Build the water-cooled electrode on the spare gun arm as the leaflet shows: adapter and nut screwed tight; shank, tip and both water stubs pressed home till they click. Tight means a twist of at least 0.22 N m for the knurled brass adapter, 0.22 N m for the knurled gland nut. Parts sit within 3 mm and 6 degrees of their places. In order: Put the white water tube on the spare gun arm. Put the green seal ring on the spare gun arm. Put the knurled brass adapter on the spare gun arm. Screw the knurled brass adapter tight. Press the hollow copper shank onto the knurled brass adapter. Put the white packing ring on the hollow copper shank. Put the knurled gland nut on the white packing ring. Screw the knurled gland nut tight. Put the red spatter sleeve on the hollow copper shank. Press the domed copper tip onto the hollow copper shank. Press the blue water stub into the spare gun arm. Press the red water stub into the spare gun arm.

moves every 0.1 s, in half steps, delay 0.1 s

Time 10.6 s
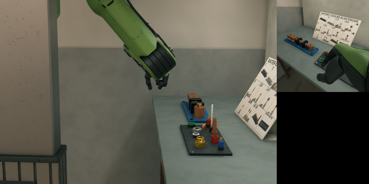C513 R516589692489591541597500526012t515528624i515566625m506544574r490540566e515549591

B500500543
B500500538
B500500533
R502500499 B500500528
B500500522
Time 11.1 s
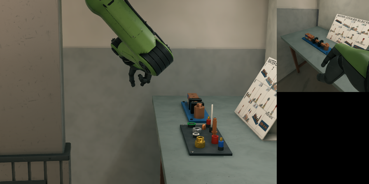C513 R500589706483591539592500540012t515528624i515566625m506544574r490540566e514549607

B500500515
R501500497 B500500510
hold
B506500501
B517500499
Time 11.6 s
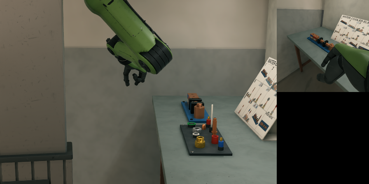C513 R495589709481591538590500544012t515528624i515566625m506544574r490540566e513548612

B531500499
B542500499
B552500500
B559500500
B563500500
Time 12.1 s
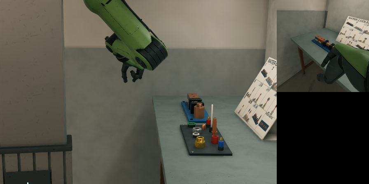C513 R492589730481590538590500544012t515528624i515566625m506544574r490540566e511548629

B563500500
B561500500
B556500500
B549500500
B538500500
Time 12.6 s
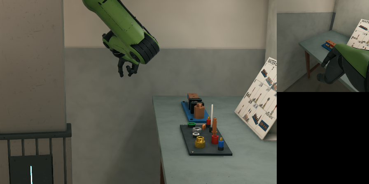C513 R488589762481591538590500544012t515528624i515566625m506544574r490540566e506548662

B526500499
B513500499
R501496493 B504500497
B501500489
B504500478
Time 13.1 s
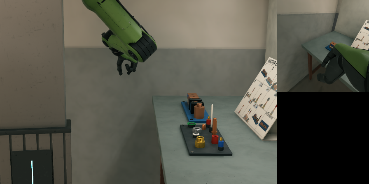C513 R487589771482591538590500543012t515528624i515566625m506544574r490540566e504549674

B506500467
R502502504 B508500457
B510499448
B512499440
B513499434
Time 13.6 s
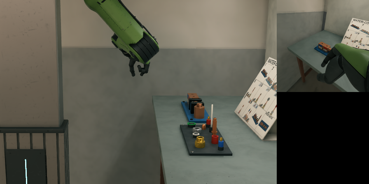C513 R504589761488591541596500529012t515528624i515566625m506544574r490540566e506548664

B514499429
R500500500 B515499424
B516499421
B516499420
B516499420
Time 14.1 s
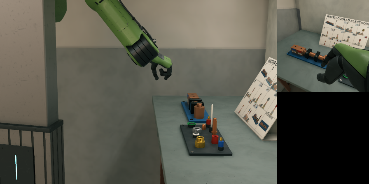C513 R529589738499591543600500501012t515528624i515566625m506544574r490540566e505548645

B515499421
B515499424
B514499429
B513499435
B511499442
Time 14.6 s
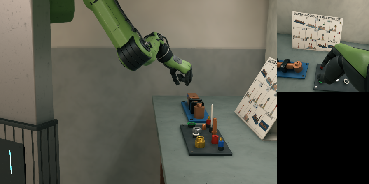C513 R546589711510590541597500476012t515528624i515566625m506544574r490540566e498548625

R500498500 B510499450
B508499459
B506499468
B504499478
R501498502 B502500489
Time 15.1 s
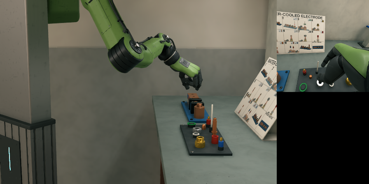C513 R554589689518590539591500458012t515528624i515566625m506544574r490540566e491548614

R500498504
R499500503
hold
hold
R502502499
R515518495
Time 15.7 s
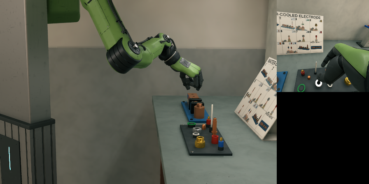C513 R554589689518590538590500457012t515528624i515566625m506544574r490540566e490549614

R529536491
R543554487
R549562482
R549562482
R545554484
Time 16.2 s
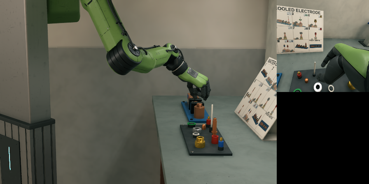C513 R563600686518591538590500457012t515528624i515566625m506544574r490540566e489550616

R534544483
R520530482
R509516487
R504504494
hold
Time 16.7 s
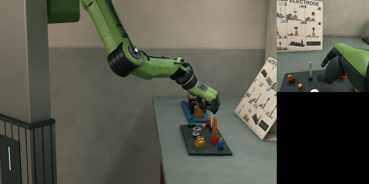C513 R570611682518591539590500457012t515528624i515566625m506544574r490540566e490552619

hold
R506508513500494500500
R511518524499490498500
R512522532500490500500
R512520532500492500500t500503500i500497500
